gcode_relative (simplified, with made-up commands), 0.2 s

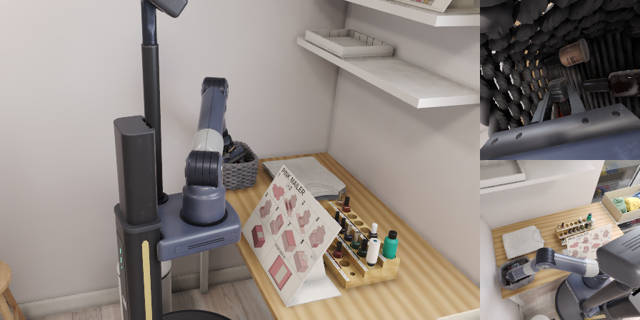R 430 436 36, 46 -20 -86, -87 9 -48, 31. Base. Camera -482 -1271 1034, 42 80 -44, 89 -45 4

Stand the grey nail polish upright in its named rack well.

G91 G1 X-1.7 Y-0.4 Z4.6 A0.0 B0.0 C0.0 S25.6
